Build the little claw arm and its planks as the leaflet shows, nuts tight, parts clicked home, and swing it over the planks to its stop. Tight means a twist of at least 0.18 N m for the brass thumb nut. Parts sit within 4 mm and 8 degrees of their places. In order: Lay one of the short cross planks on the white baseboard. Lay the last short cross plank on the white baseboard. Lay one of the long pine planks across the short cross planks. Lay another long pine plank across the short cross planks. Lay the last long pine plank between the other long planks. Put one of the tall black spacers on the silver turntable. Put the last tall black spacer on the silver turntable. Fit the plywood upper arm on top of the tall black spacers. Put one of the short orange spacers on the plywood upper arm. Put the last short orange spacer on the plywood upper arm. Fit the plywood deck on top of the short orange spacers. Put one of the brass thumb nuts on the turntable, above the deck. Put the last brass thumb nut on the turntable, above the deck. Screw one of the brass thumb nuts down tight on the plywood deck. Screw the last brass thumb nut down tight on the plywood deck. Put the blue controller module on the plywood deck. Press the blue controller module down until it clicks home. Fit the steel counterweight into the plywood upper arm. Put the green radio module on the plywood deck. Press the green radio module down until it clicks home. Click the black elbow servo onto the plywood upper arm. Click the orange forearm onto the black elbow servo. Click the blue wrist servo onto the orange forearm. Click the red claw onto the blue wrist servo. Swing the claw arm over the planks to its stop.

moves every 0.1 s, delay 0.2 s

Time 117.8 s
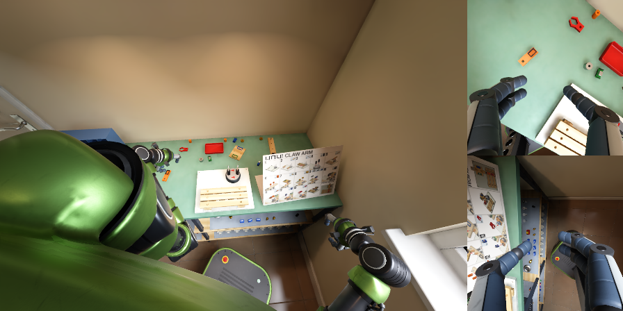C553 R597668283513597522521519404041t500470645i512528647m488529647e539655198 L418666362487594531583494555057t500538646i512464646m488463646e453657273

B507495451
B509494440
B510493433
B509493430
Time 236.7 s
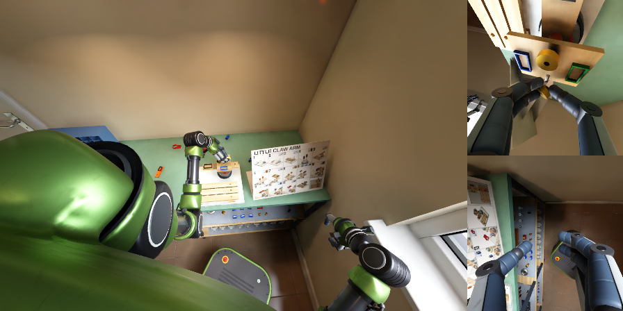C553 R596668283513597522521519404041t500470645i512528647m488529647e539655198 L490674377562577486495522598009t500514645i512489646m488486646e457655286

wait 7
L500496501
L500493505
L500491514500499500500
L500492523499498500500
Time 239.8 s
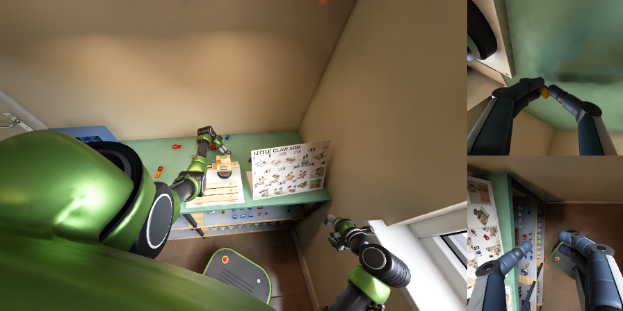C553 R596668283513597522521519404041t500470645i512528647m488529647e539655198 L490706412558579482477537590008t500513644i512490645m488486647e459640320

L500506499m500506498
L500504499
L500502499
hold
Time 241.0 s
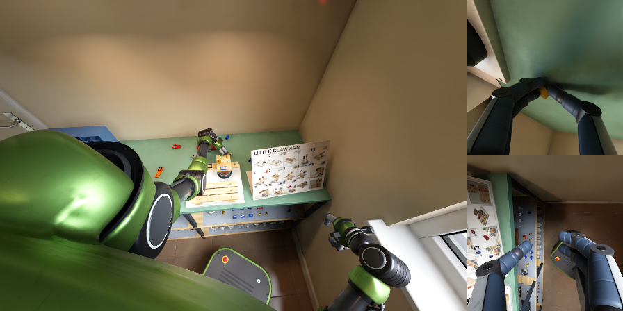C553 R596668283513597522521519404041t500470645i512528647m488529647e539655198 L490708412558579483477536590008t500512644i512490646m488484647e459640321

L502480499504500512500t500505500i500495500m500496500
L503483498505501517500t500505501i500493501
L504486498506501520500t500513501i500486500m500490499
L505487499507500522500t500511501
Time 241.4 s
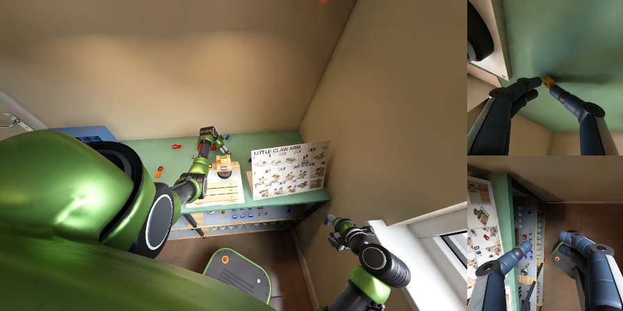C553 R596668283513597522521519404041t500470645i512528647m488529647e539655198 L490704412549586486473530591017t500517644i512485646m488480647e461642317

L505488499507500522500i500491500m500493500
L504489499507500522500
L505488499506501522500t500502500
L505490499506501521500i500499500
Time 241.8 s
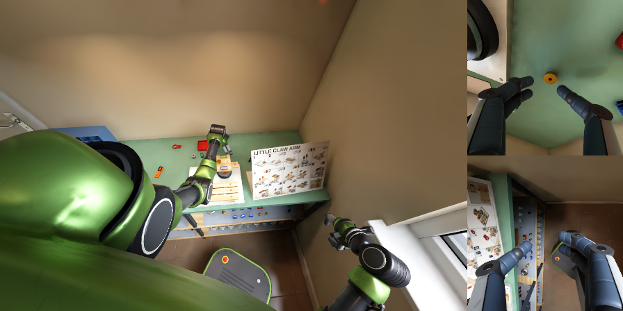C553 R596668283513597522521519404041t500470645i512528647m488529647e539655198 L491700412525597493467515593038t500528645i512473646m488472647e466643314

L505494499505500518500
L505498499504500513500
L503501499
L502501499501500503500
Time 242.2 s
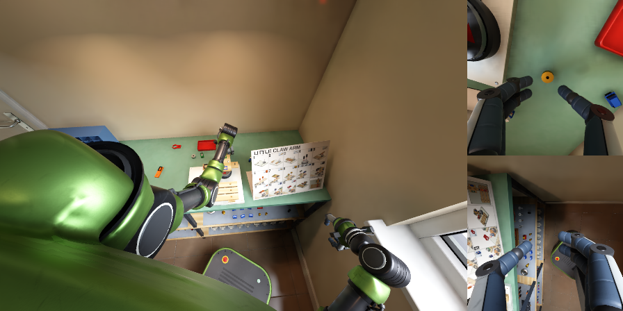C553 R596668283513597522521519404041t500470645i512528647m488529647e539655198 L492698412503600499466502594040t500529645i512472646m488472647e471643313

L500500500501500501500
hold
hold
L497509501
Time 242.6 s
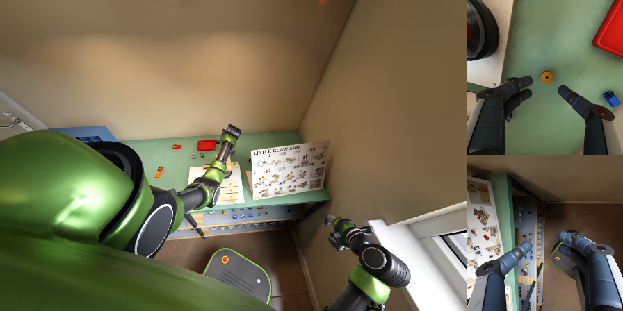C553 R596668283513597522521519404041t500470645i512528647m488529647e539655198 L492698412500600501466500594040t500529645i512472646m488472647e472643313

L496519502499500501500
L495524503
L497522502
L498518500
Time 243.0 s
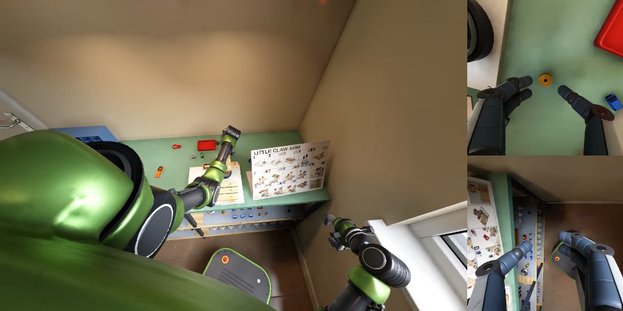C553 R596668283513597522521519404041t500470645i512528647m488529647e539655198 L491703413500600500466500594040t500529645i512472646m488472647e472643314

L499513499
L500508498
L500503499
hold
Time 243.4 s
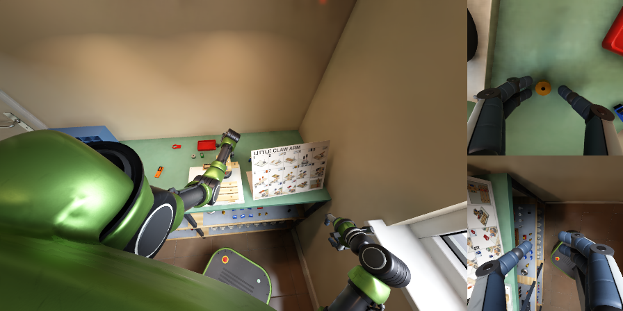C553 R596668283513597522521519404041t500470645i512528647m488529647e539655198 L491709413499600500466500594040t500529645i512472646m488472647e472642315

Lt500497500i500504500m500505499
Lt500496500i500505500
Lt500496500m500505500
Lt500496500i500505500m500504500
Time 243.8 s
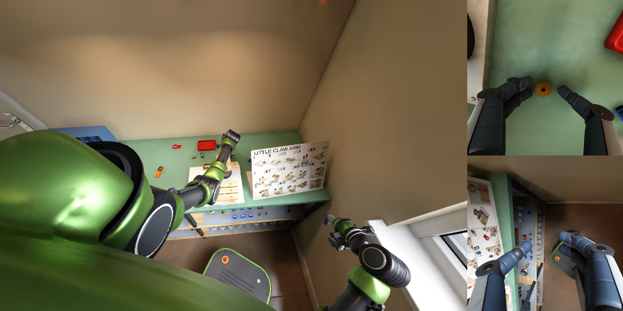C553 R596668283513597522521519404041t500470645i512528647m488529647e539655198 L491709413500600500466500594037t500528645i512474646m488474647e472642315

Lt500496500i500505500m500504500
Lt500496500m500505500
Lt500496500i500505500m500504500
Lt500496500i500504500m500504500
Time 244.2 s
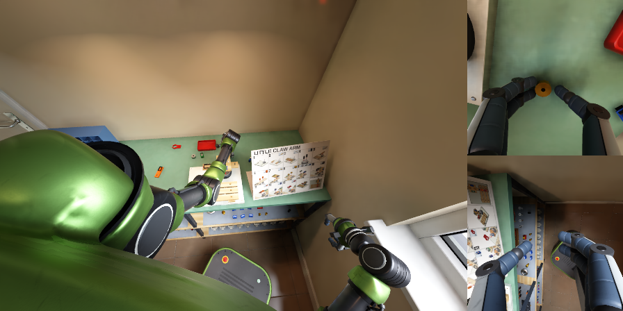C553 R596668283513597522521519404041t500470645i512528647m488529647e539655198 L491709413500600500466500594027t500523645i512480646m488479646e472642315

Lt500496500i500505500m500505500
Lt500496500i500505500
Lt500499500i500501500m500501500
Lt500496499i500503499m500502499
Lt500493497i500505498m500505498
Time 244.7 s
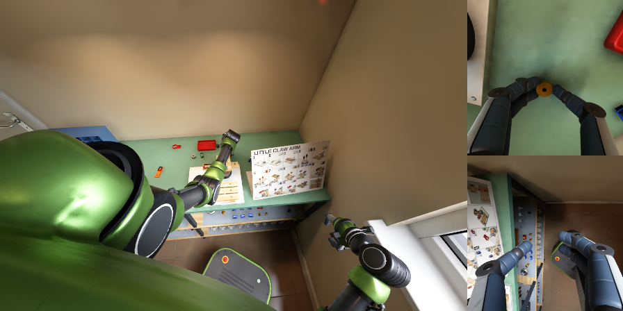C553 R596668283513597522521519404041t500470645i512528647m488529647e539655198 L491709413500600500466500594019t500520646i512484647m488483647e472642315

hold
Lt500492497i500506498m500506498
Lt500493498
Li500507498
hold
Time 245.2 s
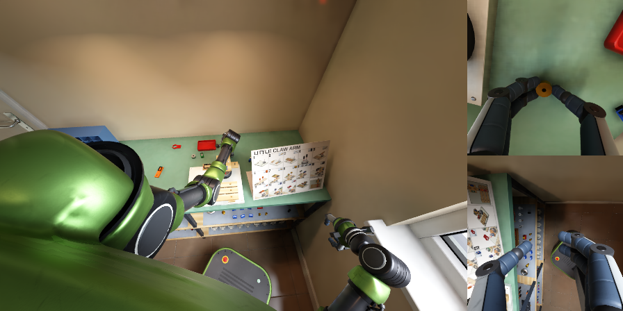C553 R596668283513597522521519404041t500470645i512528647m488529647e539655198 L491709413500600500466500594017t500518645i512484647m488483647e472642315

hold
L500483499
L500466499t500494498i500505498
L500447499t500495499i500504499m500505499
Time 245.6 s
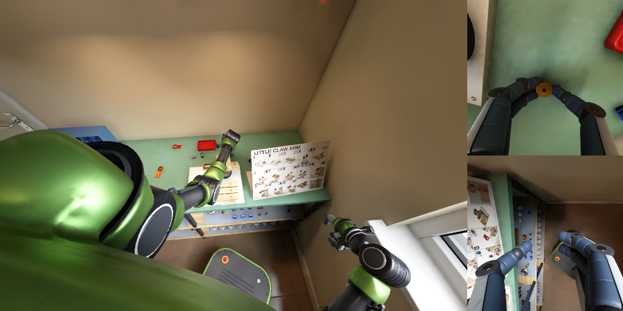C553 R596668283513597522521519404041t500470645i512528647m488529647e539655198 L491708413499600500466500594017t500518645i512484647m488483647e472642315

L500438498
L499433497i500505498
L500432494t500493498i500506498m500506498
L500437483
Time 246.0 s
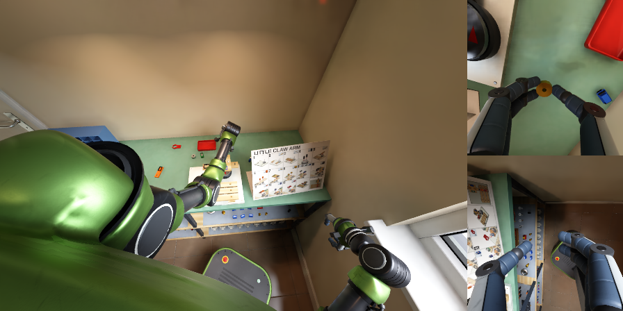C553 R596668283513597522521519404041t500470645i512528647m488529647e539655198 L491689413500600500466500594018t500519645i512484647m488483647e472643314

L500444470
L500459453499499500500
L501473441
L501488434
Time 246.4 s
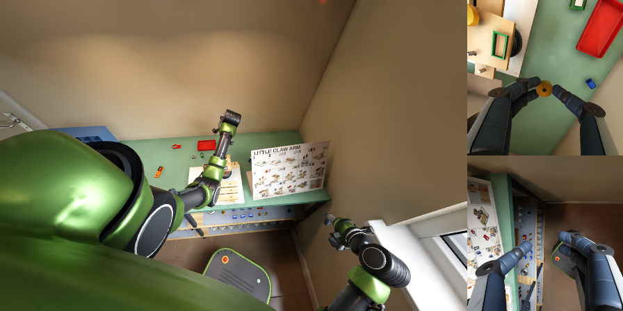C553 R596668283513597522521519404041t500470645i512528647m488529647e539655198 L491669405500600501466499594017t500519645i512484647m488484647e472644311

L501497433499500500500
L501504443
L500508456
L500508474
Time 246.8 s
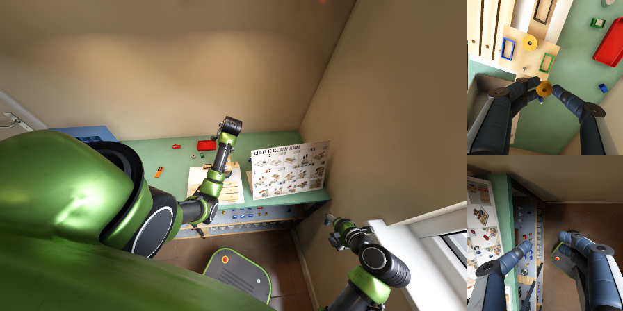C553 R596668283513597522521519404041t500470645i512528647m488529647e539655198 L492666383500600500465500594017t500519645i512484647m488484647e469652296

hold
hold
hold
hold
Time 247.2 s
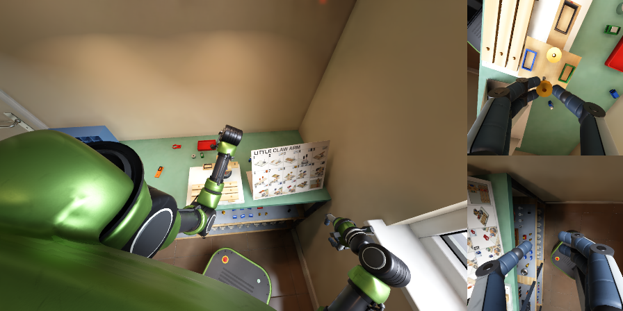C553 R596668283513597522521519404041t500470645i512528647m488529647e539655198 L492668377500600500465500594017t500519645i512484647m488484647e468653291

L500506498499500499500
L500512498
L499514498499500499500
L499512499
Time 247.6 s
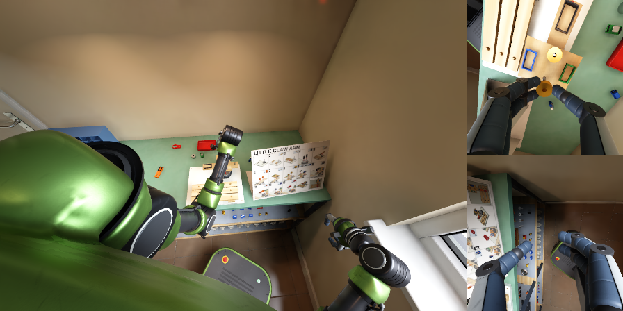C553 R596668283513597522521519404041t500470645i512528647m488529647e539655198 L492670377501600499465501594017t500519645i512484647m488484647e467654290

hold
hold
hold
hold
